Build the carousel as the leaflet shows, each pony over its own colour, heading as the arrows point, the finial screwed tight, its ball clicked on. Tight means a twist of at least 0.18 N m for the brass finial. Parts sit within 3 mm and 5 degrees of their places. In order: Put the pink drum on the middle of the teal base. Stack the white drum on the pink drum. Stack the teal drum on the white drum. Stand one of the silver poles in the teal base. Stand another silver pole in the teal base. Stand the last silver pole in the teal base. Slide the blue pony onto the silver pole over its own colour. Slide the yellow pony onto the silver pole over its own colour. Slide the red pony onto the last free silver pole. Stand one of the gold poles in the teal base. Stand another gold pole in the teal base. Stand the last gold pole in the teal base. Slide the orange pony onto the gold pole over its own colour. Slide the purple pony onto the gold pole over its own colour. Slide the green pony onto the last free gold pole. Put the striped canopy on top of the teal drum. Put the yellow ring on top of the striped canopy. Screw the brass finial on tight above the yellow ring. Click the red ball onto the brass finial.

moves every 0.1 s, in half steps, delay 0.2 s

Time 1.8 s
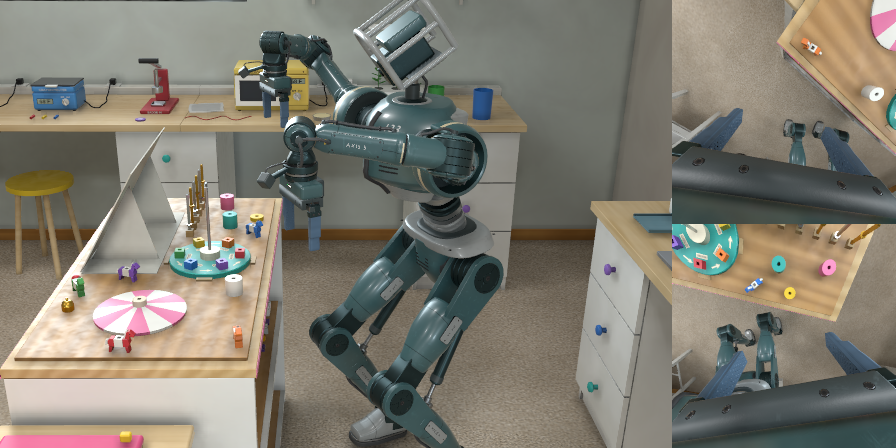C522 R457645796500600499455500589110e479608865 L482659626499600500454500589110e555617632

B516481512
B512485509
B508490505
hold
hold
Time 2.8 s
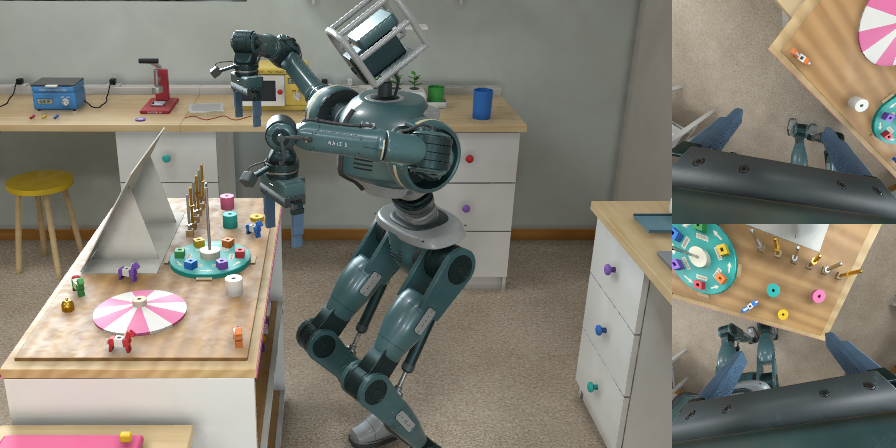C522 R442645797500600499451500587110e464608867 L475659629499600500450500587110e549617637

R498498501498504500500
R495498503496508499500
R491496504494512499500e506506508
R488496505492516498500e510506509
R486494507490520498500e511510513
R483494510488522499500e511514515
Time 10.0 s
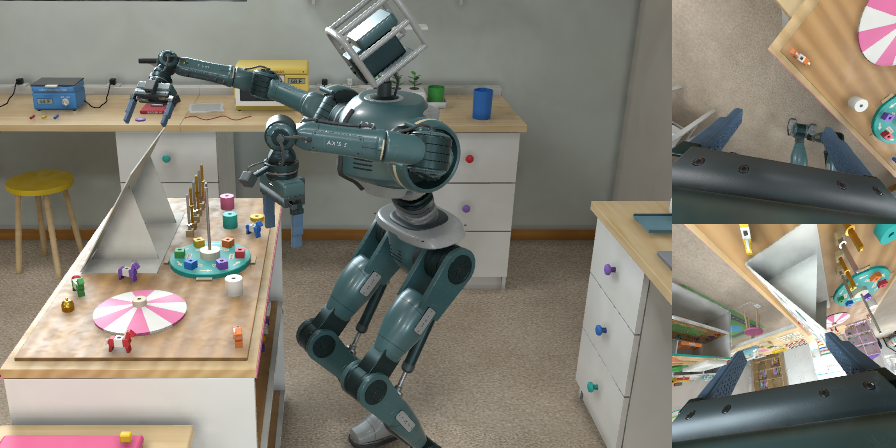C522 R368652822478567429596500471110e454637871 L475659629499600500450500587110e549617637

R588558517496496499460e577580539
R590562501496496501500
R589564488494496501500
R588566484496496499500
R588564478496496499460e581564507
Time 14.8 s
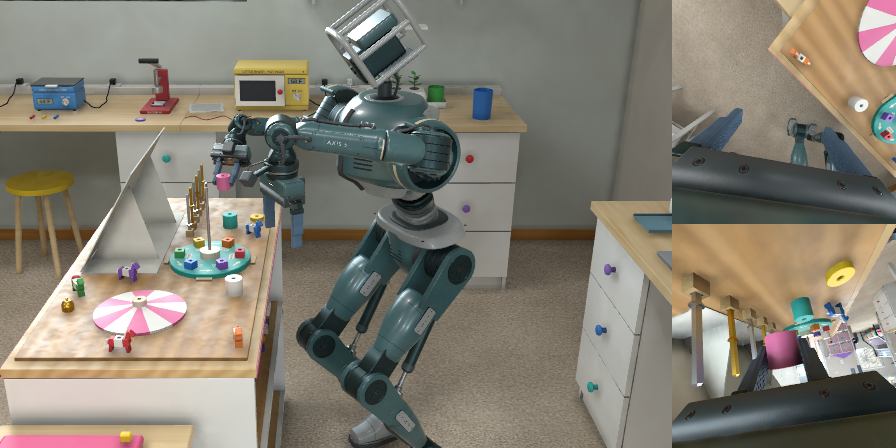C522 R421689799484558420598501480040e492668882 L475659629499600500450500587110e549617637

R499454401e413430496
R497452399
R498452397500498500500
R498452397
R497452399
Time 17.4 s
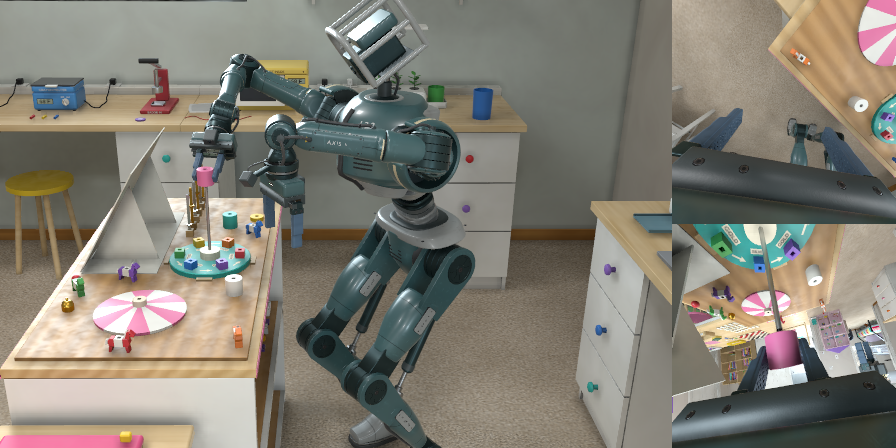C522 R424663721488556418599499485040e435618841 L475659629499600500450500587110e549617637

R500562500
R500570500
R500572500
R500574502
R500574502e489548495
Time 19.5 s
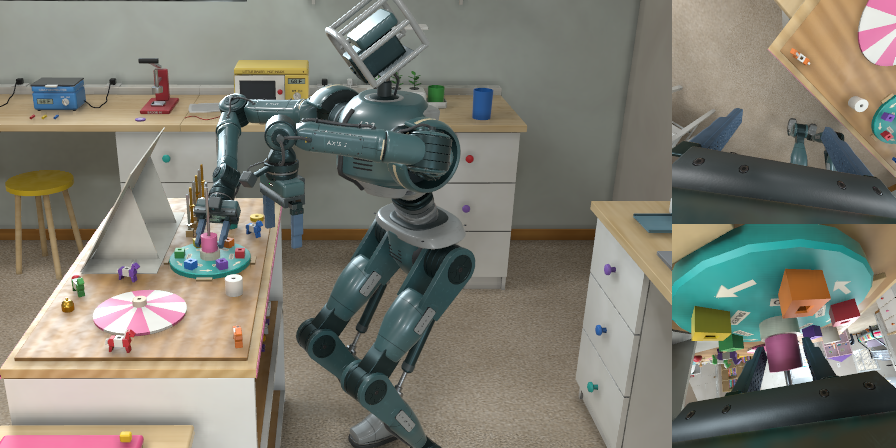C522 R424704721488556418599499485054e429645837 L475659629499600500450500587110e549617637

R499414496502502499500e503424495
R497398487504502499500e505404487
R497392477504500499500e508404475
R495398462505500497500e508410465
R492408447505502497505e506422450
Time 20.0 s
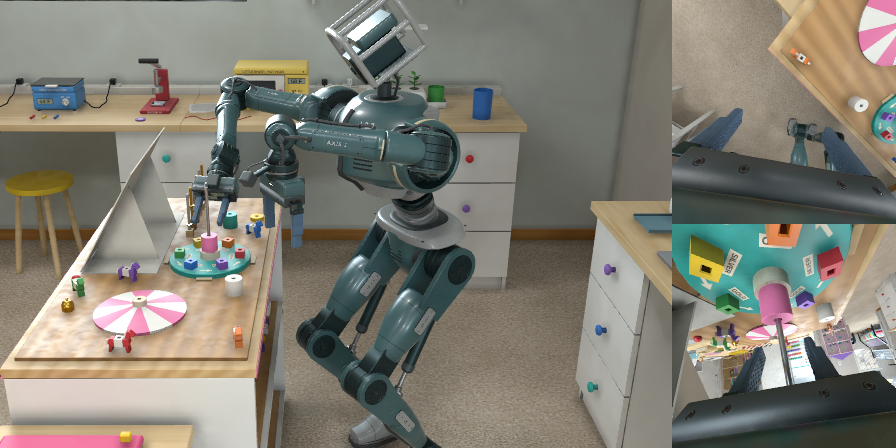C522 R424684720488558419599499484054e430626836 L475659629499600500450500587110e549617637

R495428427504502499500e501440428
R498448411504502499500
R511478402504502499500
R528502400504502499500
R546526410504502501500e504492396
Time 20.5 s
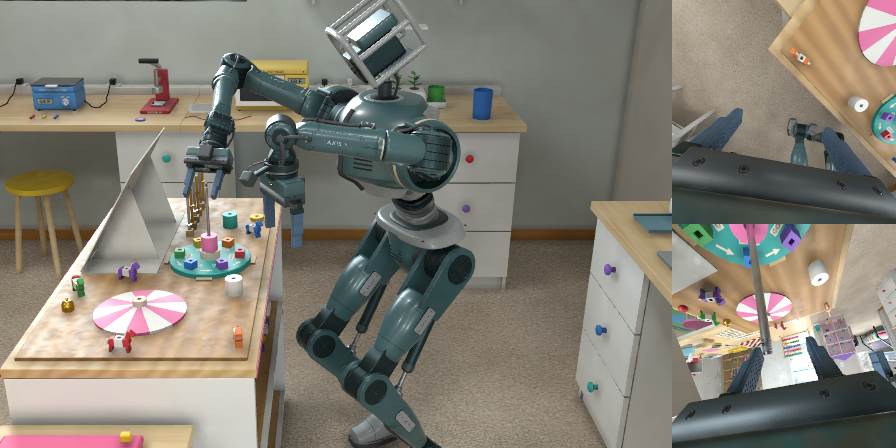C522 R424666700487562423598498482059e430612816 L475659629499600500450500587110e549617637

R559542424504502501500e507502403
R564562439504502499500e503520417
R563574453504502499500
R553588465504502499500
R543594475504502499500
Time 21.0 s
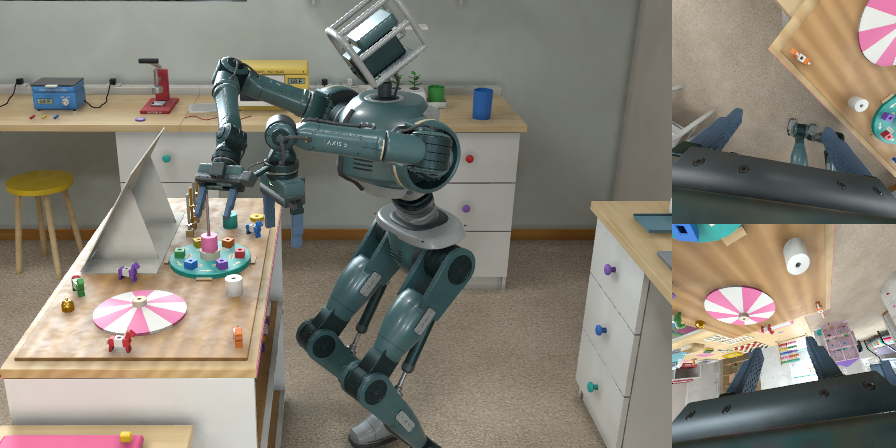C522 R437676682487566426598498481059e431615792 L475659629499600500450500587110e549617637

R526592486504502499500e495562460
R514580493504500501500
R506560499504500501500
R504542501
R500522500
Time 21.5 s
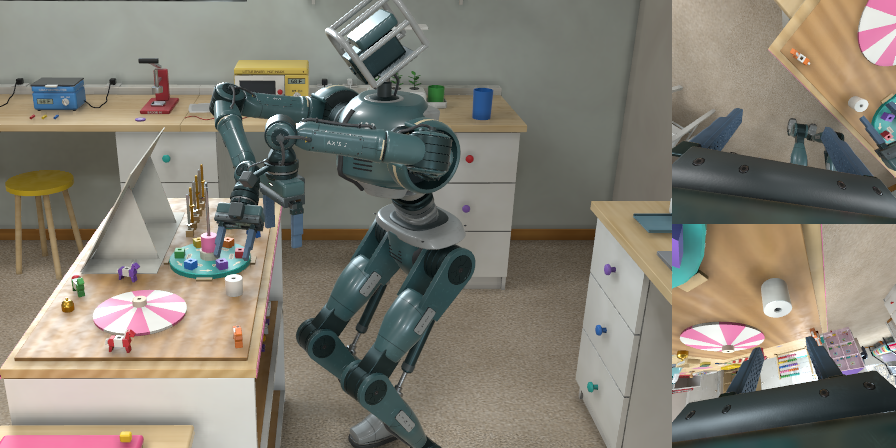C522 R445698677486569428598499480059e430630782 L475659629499600500450500587110e549617637

hold
hold
hold
hold
R500518500
R500538500500500498500
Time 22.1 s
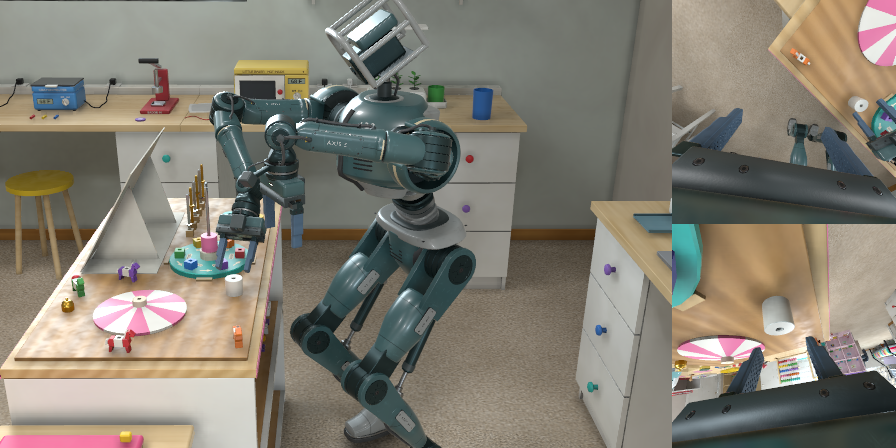C522 R445702677486569429598499480059e429633782 L475659629499600500450500587110e549617637

R502552500e500536492
R502550500e499536496
R500540502e499530496
R500526502
R500514500
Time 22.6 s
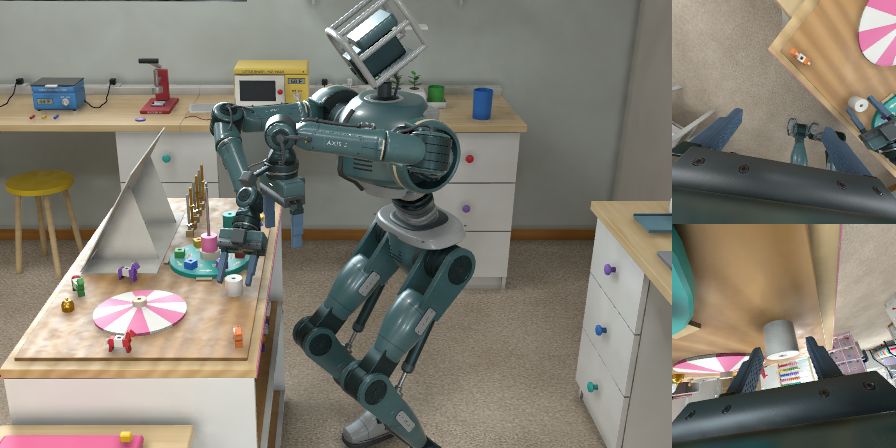C522 R446713677487569429598497480059e429641781 L475658629499600500450500587110e549616637

hold
hold
R502498500500500500471
R500500500
hold
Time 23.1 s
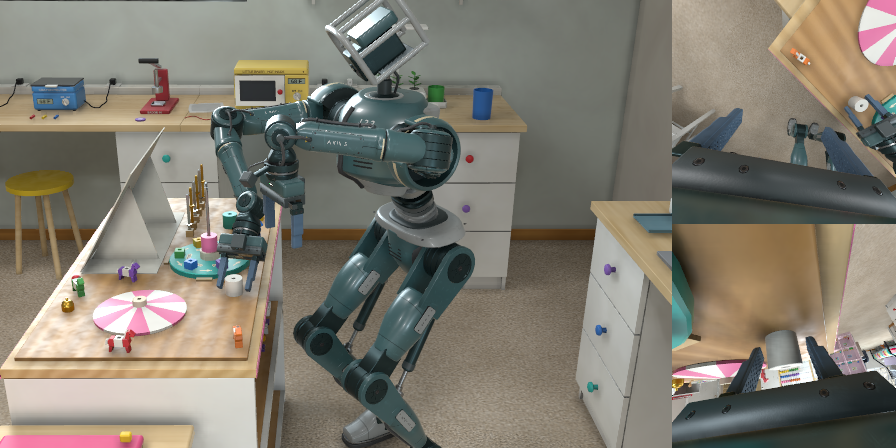C522 R446714677487569429598497480056e429642780 L475659629499600500450500587110e549616637

hold
hold
hold
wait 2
R500482500
R500460502
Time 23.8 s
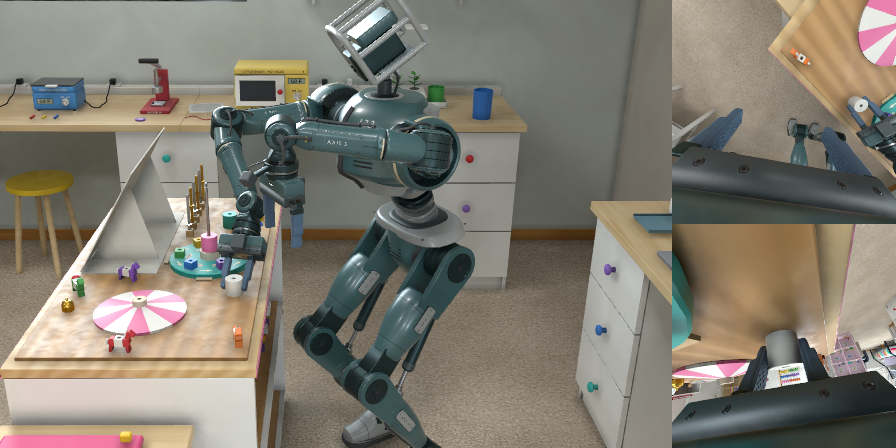C522 R446714677487569429598497480040e429642780 L475659629499600500450500587110e549616637

R497430505e500438510
R493412513500498500500e499422522
R486400525e499412539
R483398539500498500500e502412552
R478402550500498500500e505416565
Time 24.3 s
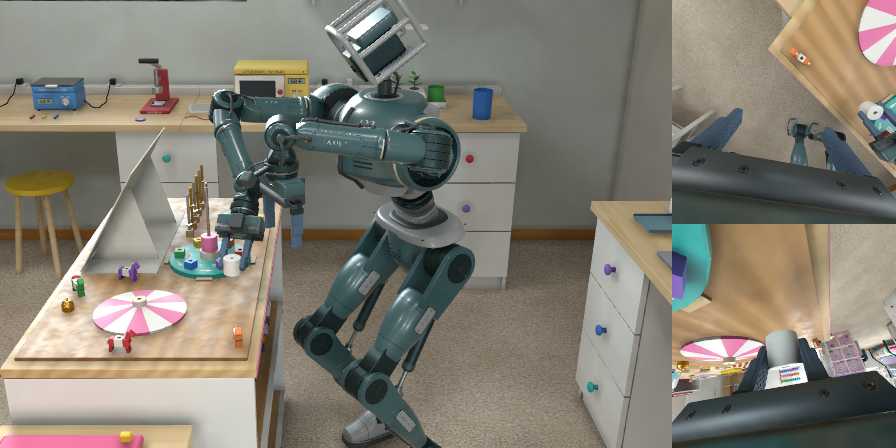C522 R444697680487569429598498481040e429627785 L475658629499600500450500587110e549616637

R472408559500498500500e509422576
R468414566e513430585
R466422572500498500500e516442590
R465426576500496500500e518456597
R465428578e517474601
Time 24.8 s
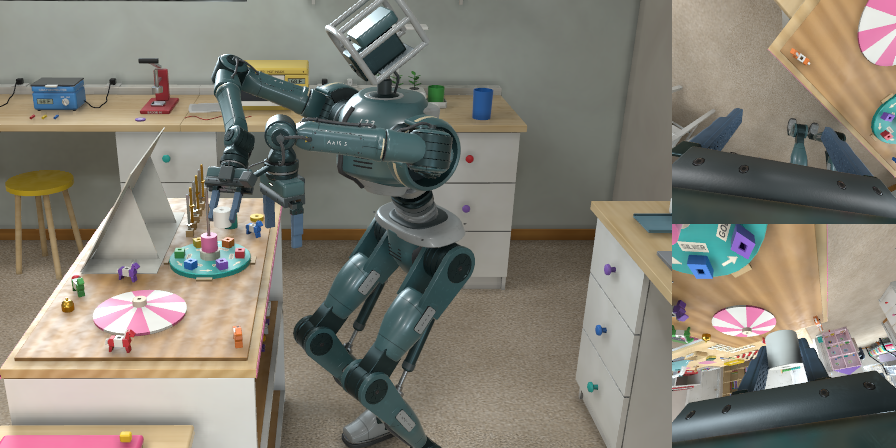C522 R436673696488569429598499482040e431608806 L475659629499600500450500587110e549616637

R465432580e515494602
R465438578500498500500e512510597
R466454572e511520585
R471472561500498498500e510524568
R480496540
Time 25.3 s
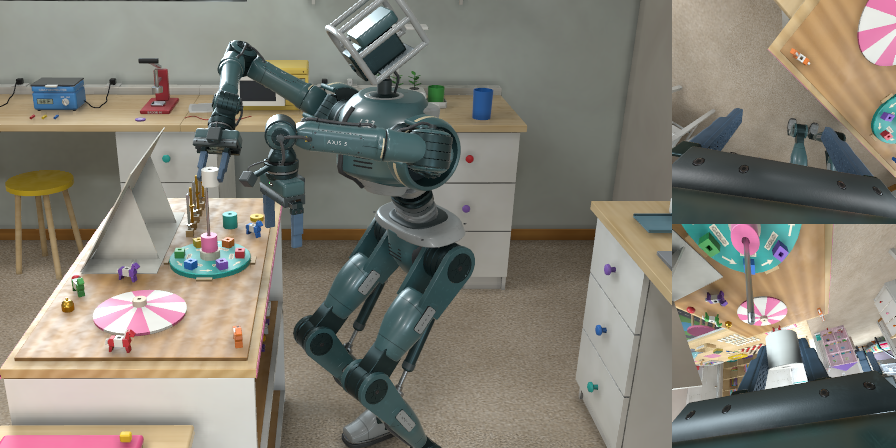C522 R427657716489568428599499484040e435607831 L475658629499600500450500587110e549616637

R489510520500498500500
R496514507
R497506503
hold
hold
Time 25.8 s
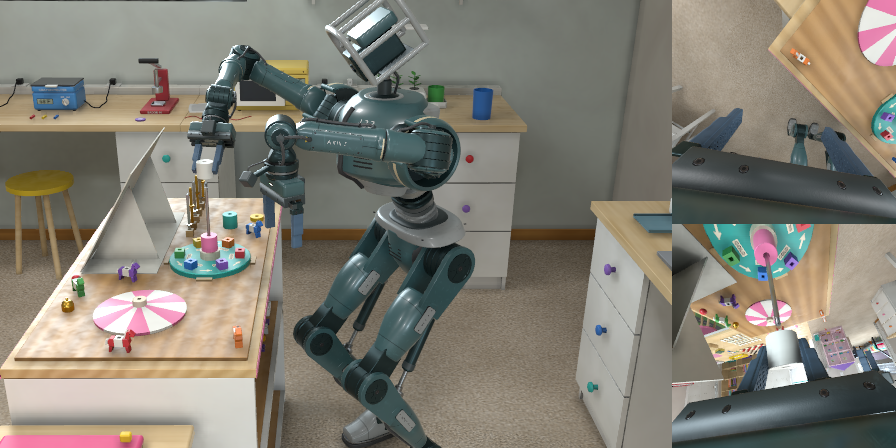C522 R424657722490568428599499485040e436610837 L475659629499600500450500587110e549616637

hold
R500514500502500500500
R500526500504502501500
R500526500
R500520500
R500524500
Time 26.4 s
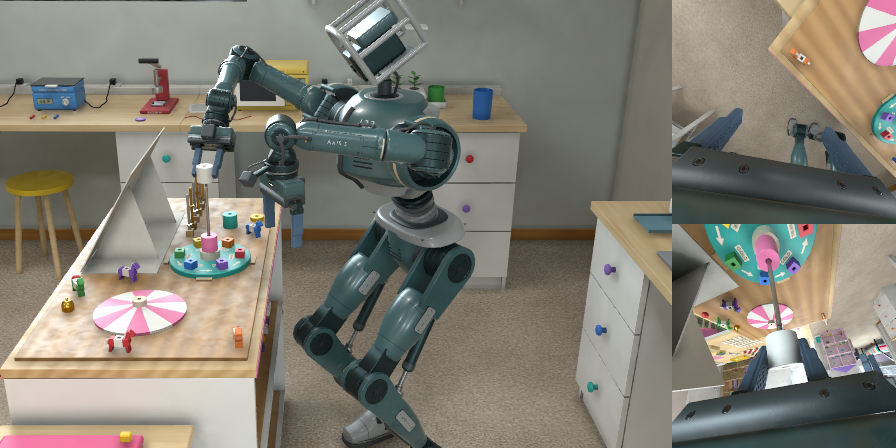C522 R424661722489570429599499484040e435611836 L475659629499600500450500587110e549616637

R500532500
R500546500
R500558500
R500568500
R500570500e483536492
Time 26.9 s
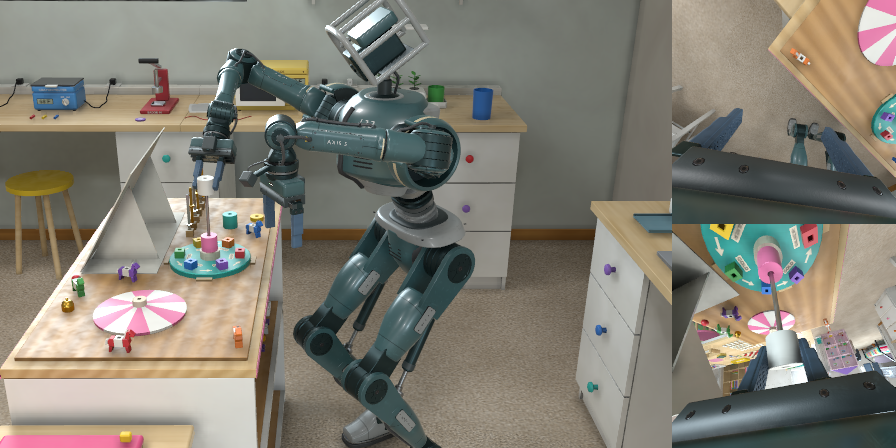C522 R424671722489569429599499484040e433614834 L475659629499600500450500587110e549616637

R500570500
R500566500
R500560500
R500552502
R500544502502500500500
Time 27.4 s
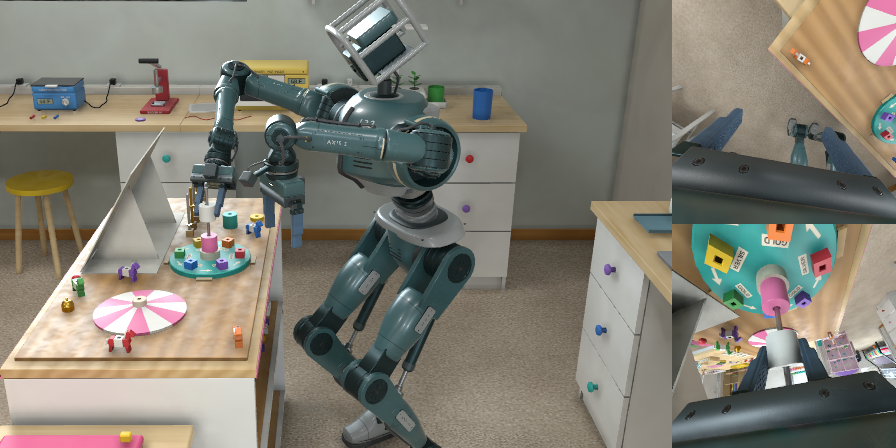C522 R424688722489569428599499484040e430623832 L475659629499600500450500587110e549616637

R500534500
R500524500
R500516500
hold
hold
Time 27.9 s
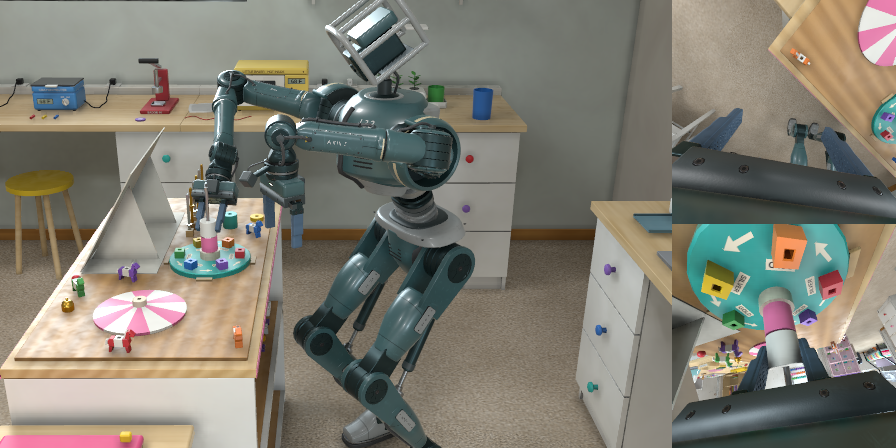C522 R424696722490569429599499484040e428628831 L475659629499600500450500587110e549616637

hold
R500504502500500500514
R499500504
R503496515
R505488530
R510486552502496500500
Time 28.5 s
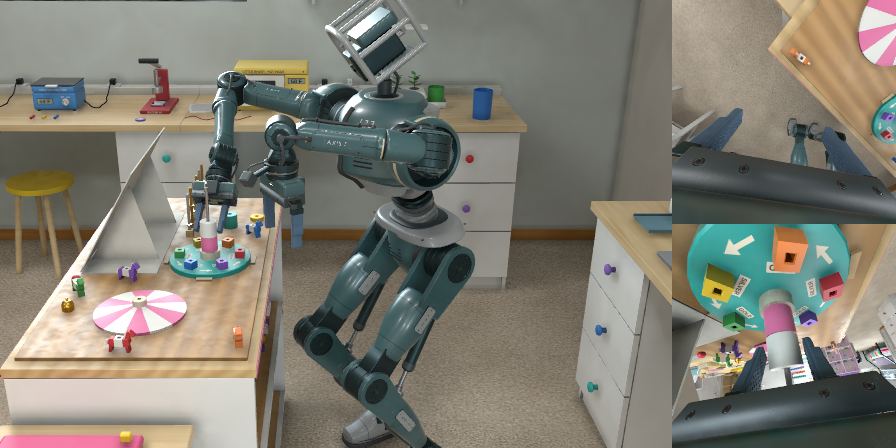C522 R424696723490569428599499484054e428628832 L475659629499600500450500587110e549616637

R512484571504492499500e531506575
R515486586507488497500e542520592
R516490596509484498506e553530599
R517496601508482500500
R517502603506484499500
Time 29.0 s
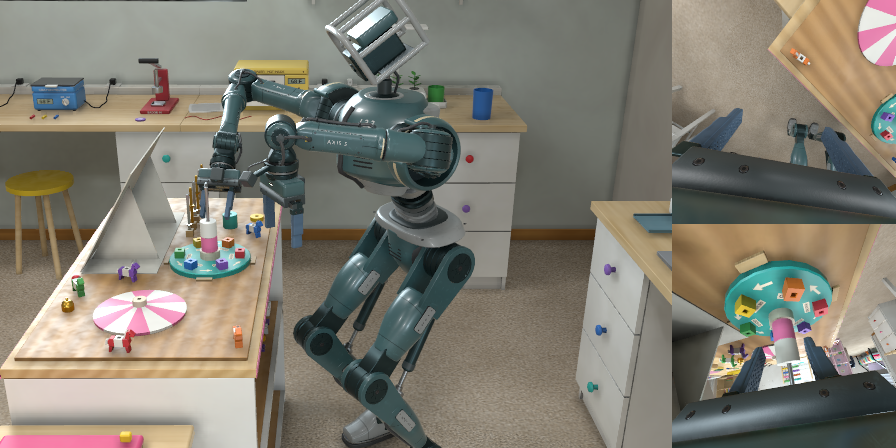C522 R427692742495572431600499492058e438631852 L475658629499600500450500587110e549616637

R513512602507484497500
R509520601507484497500
R506528596508484500500
R503532589508486500500
R503532575506488499500
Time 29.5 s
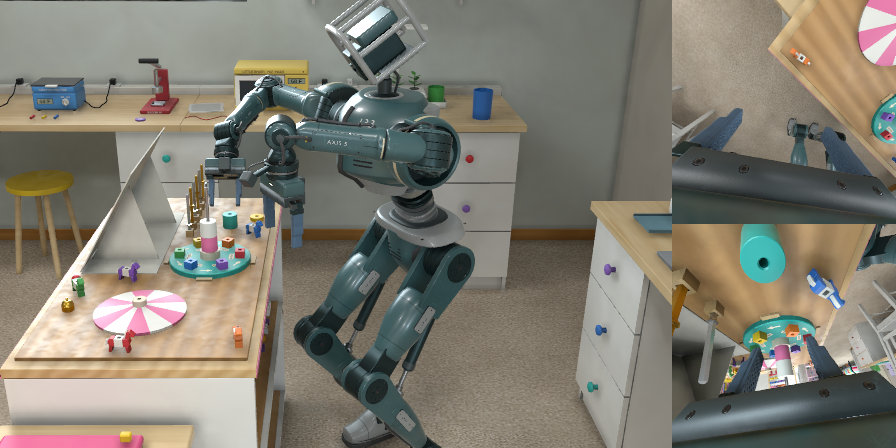C522 R429695768504576435600500505060e456641872 L475659629499600500450500587110e549616637

R503530558504490499500
R501524537504492501500
R501518521
R500510508502498500500
R499504504
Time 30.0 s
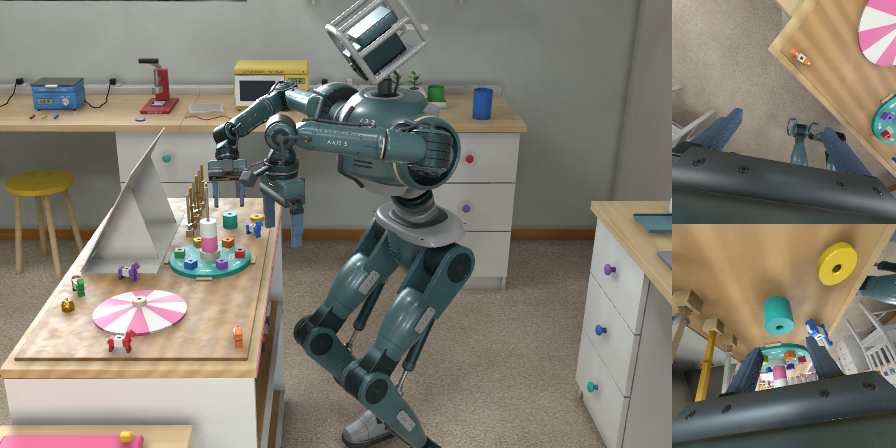C522 R429702781508578438599500513060e465644878 L475659629499600500450500587110e549616637

hold
hold
hold
R500516500
R500534500
R500544500
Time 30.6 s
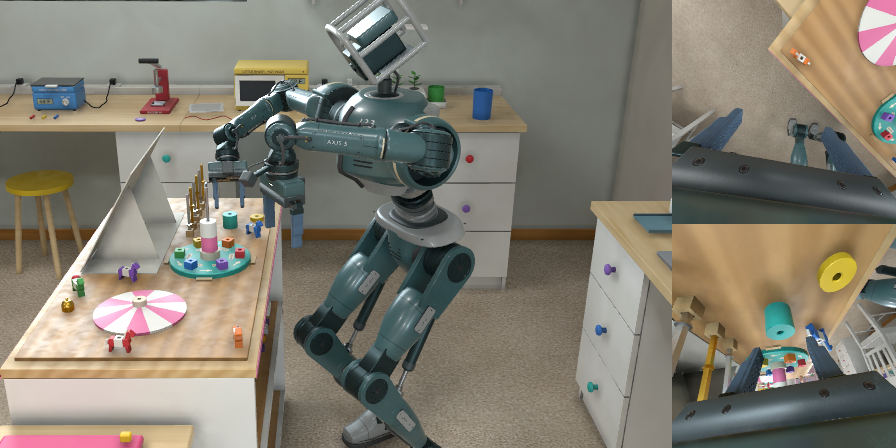C522 R429703782508578438599500514060e465644878 L475659629499600500450500587110e549616637

R498544500
R498534501
R500522502
R500510500502500500500
hold
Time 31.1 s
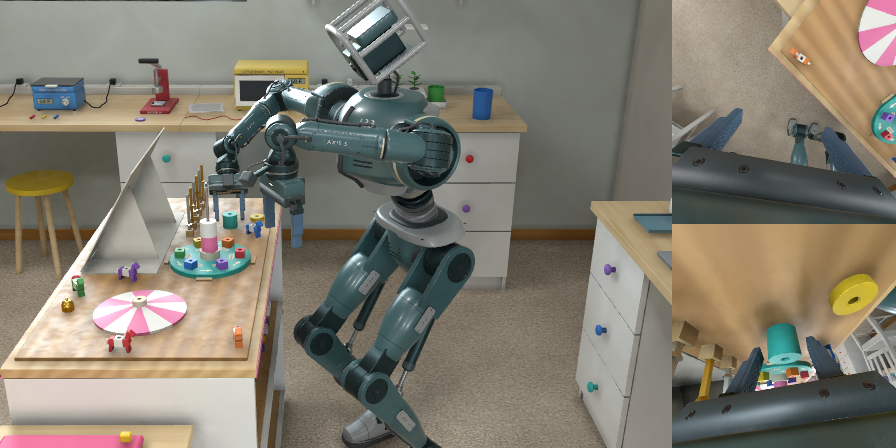C522 R429713781508578438599500514060e462644876 L475659629499600500450500587110e549616637

R500500500
R500500500500500500470
hold
hold
hold
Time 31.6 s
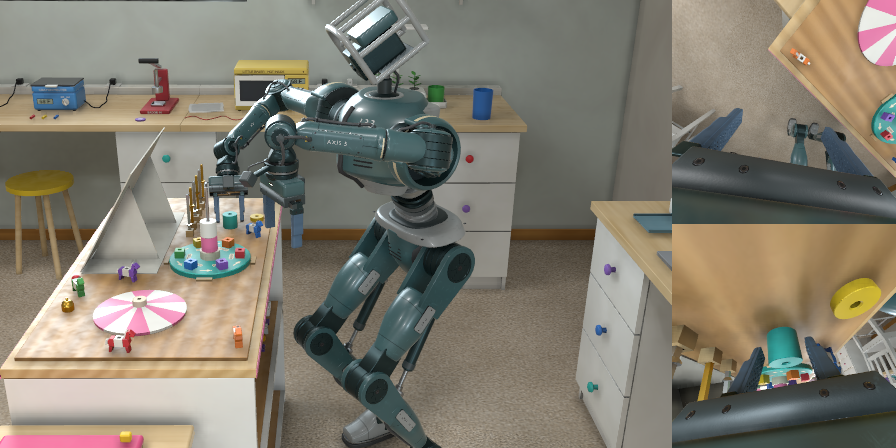C522 R429713781508579439599500514048e461643876 L475659629499600500450500587110e549616637

hold
hold
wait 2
R500484500
R500464498
R499440487498498500500
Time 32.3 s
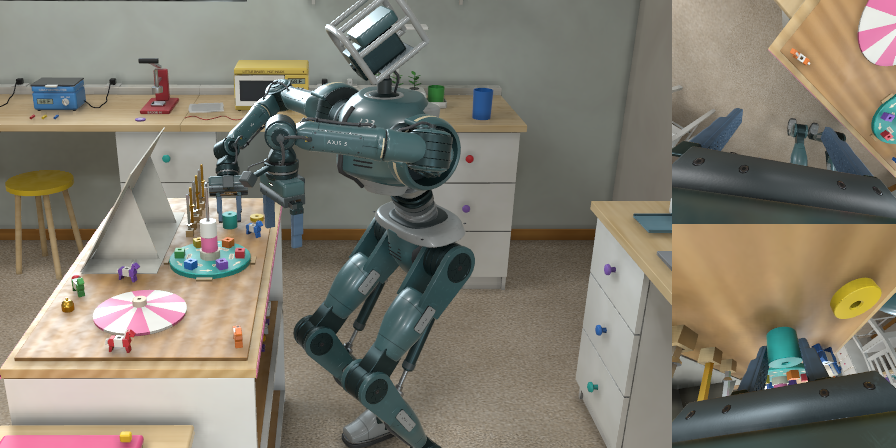C522 R429712781508579439599500514041e462644876 L475659629499600500450500587110e549616637

R498424473
R496414456
R495414443500498500500
R494418431
R493422424500498500500
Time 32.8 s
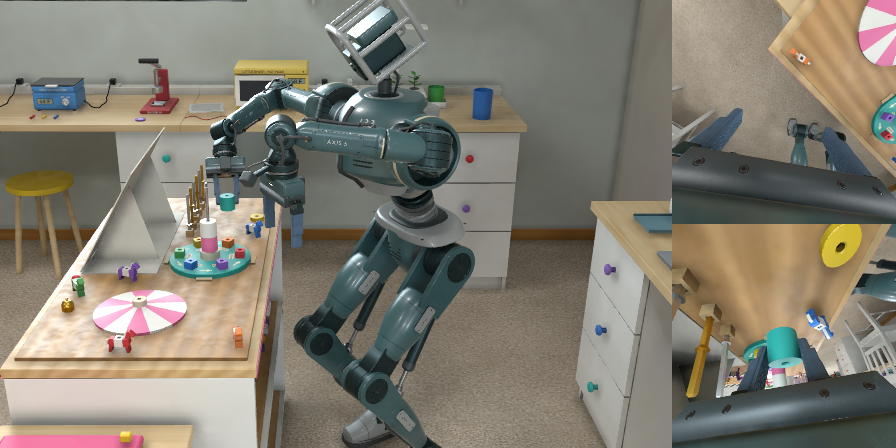C522 R428693773509579439599500515041e458641874 L475659629499600500450500587110e549616637

R492426422
R490428420498498500500
R491432418
R491432416
R491432416500498500500
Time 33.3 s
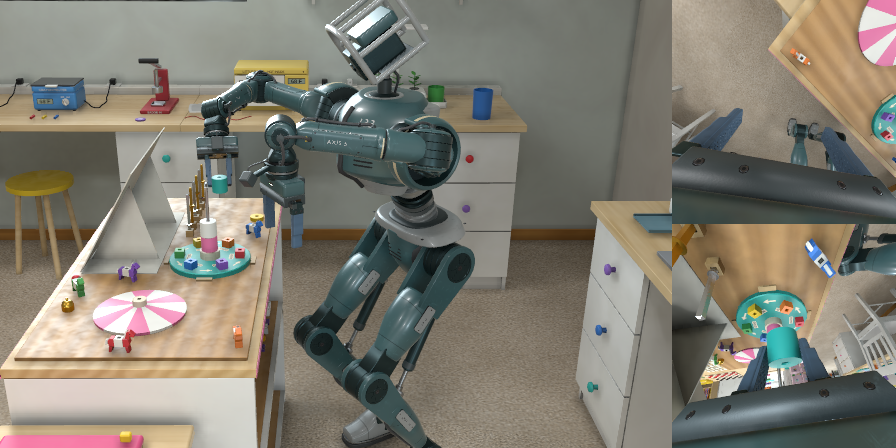C522 R427672751511579439599500517041e443632859 L475659629499600500450500587110e549616637

R491432418
R491436418e469454425
R492444420498500501500e476456427
R494458429498498501500
R493474441
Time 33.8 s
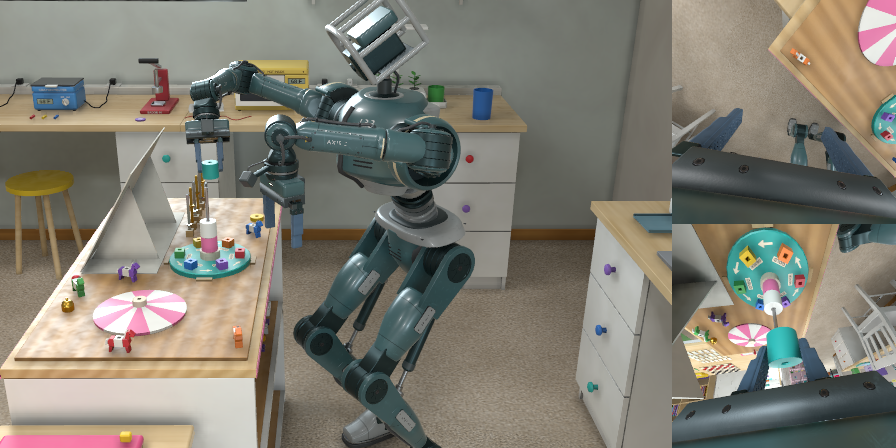C522 R425657729512579439598500518041e433620839 L475659629499600500450500587110e549616637

R495496460
R497510479
R499512494
hold
R500502500
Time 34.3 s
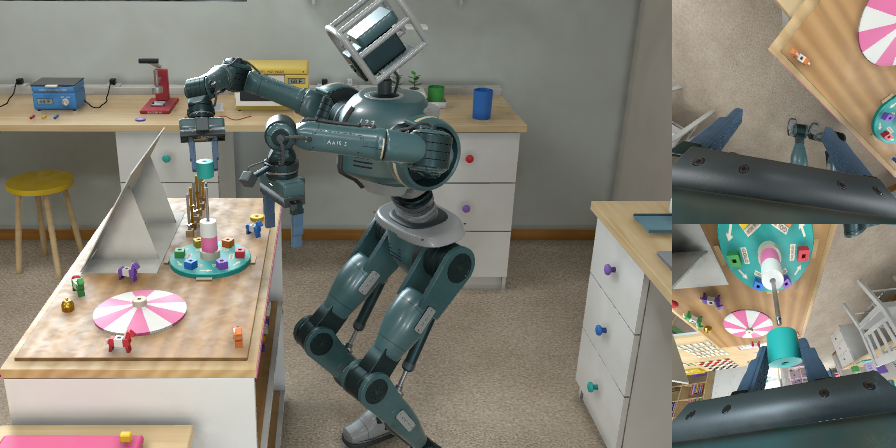C522 R424656722512578439598500519041e430618830 L475659629499600500450500587110e549616637

hold
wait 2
R500510502502500500500
R499520504
R500522502
R500520502500500502500
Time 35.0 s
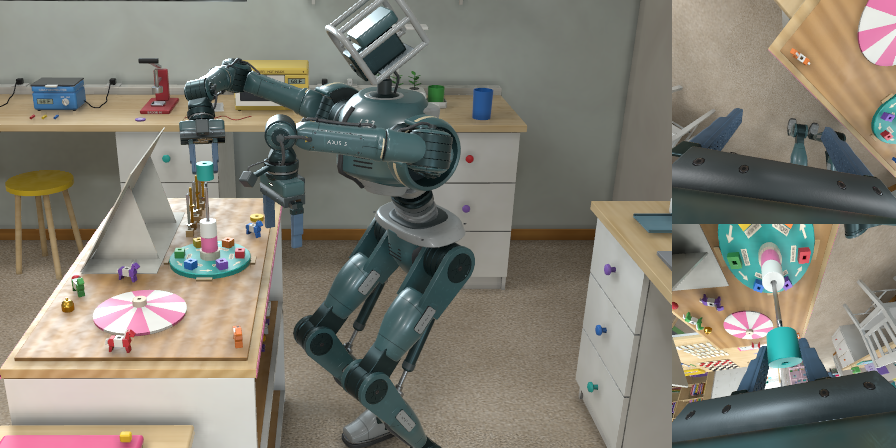C522 R424659722512579440598500519041e430619830 L475659629499600500450500587110e549616637

R500528500
R500540500
R500556500
R500566500
R500570500e495520497
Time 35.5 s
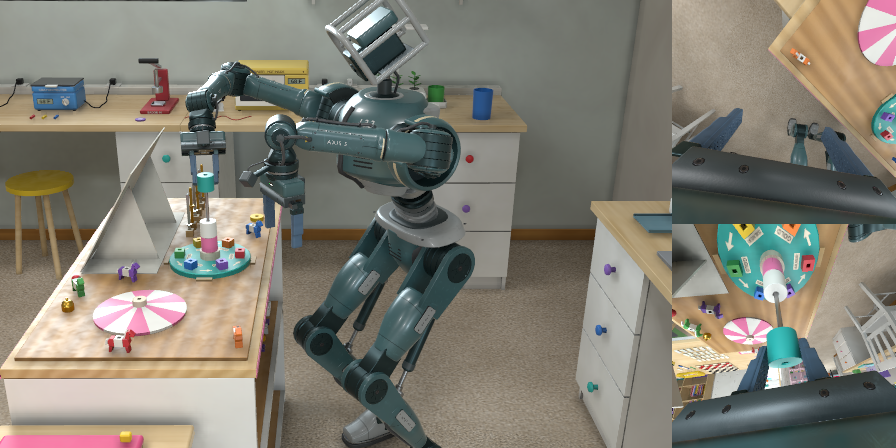C522 R424667722511579439598500519041e429623831 L475659629499600500450500587110e549616637

R500566500
R500554500
R500542502
R500530500
R500520500
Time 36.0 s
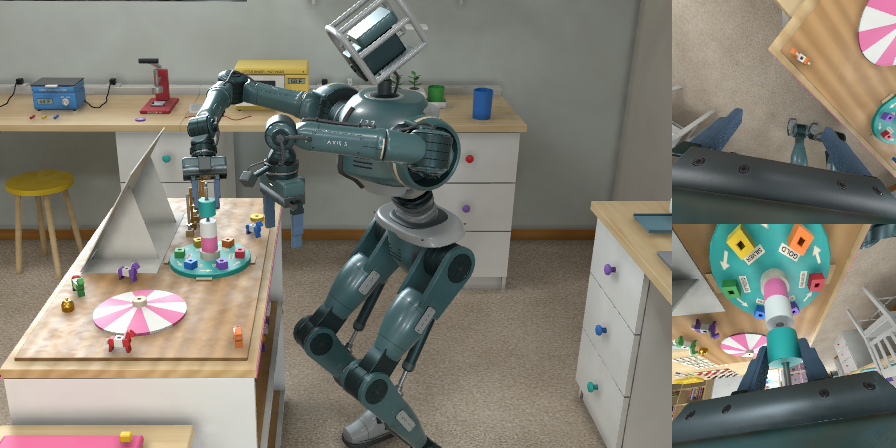C522 R424683722512579439598500519041e428628830 L475659629499600500450500587110e549616637

R500508500
hold
hold
R500502500502500500513
hold
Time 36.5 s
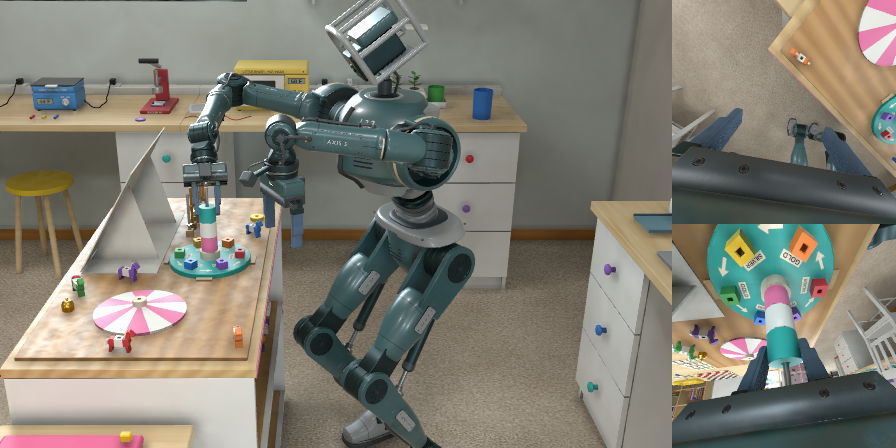C522 R424685722512578439598500519041e428629830 L475659629499600500450500587110e549616637

R500500500500500500500
R500498500
R500498502
R498492516
R494486535502500500500
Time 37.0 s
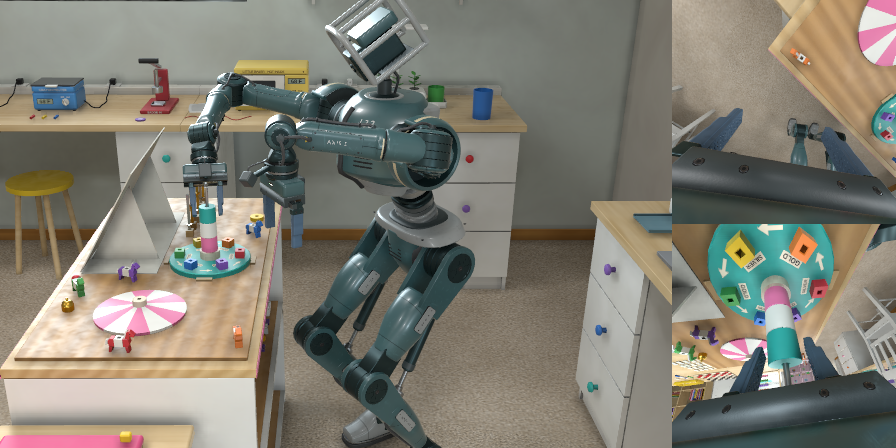C522 R424685723512579440598500519054e428629830 L475659629499600500450500587110e549616637

R489480555508502502500
R485478571516504502500
R481478590524506502500e524474545
R477480607530506503471e528476548
R470484616534508504500
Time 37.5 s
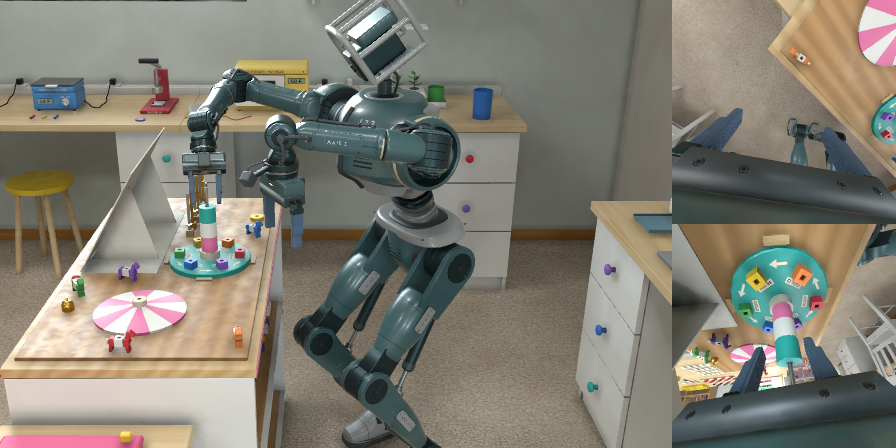C522 R421681738509585448599500516054e432626841 L475659629499600500450500587110e549616637

R468492618534508504500
R464498617534508502500
R462504618534508502500
R460508616534508502500
R461512612534506502500e518504527
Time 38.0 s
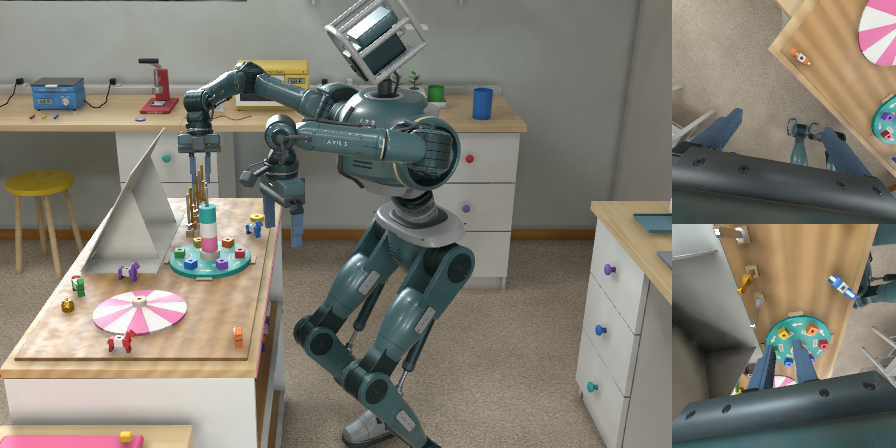C522 R411679768502597474600500509025e439626853 L475659629499600500450500587110e549616637

R466516599531506501500e514498518
R473516580524506502500
R481516553518504500500
R489516530512502501500
R495512513
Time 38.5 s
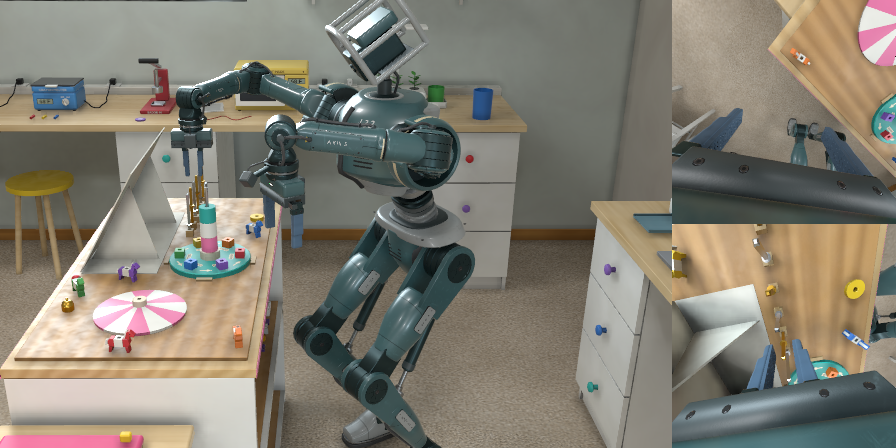C522 R403682791500600497600500504025e442627857 L475659629499600500450500587110e549616637

hold
hold
R500500500
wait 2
R500514500
R500528500500502500500
R500538500
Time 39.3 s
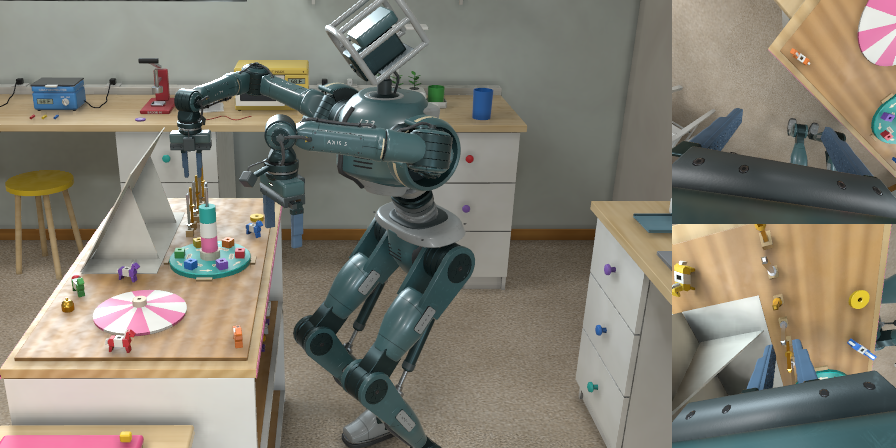C522 R403685792499600499600501504025e442627858 L475659629499600500450500587110e549616637

R500536500
R500530500
R500520500
hold
hold
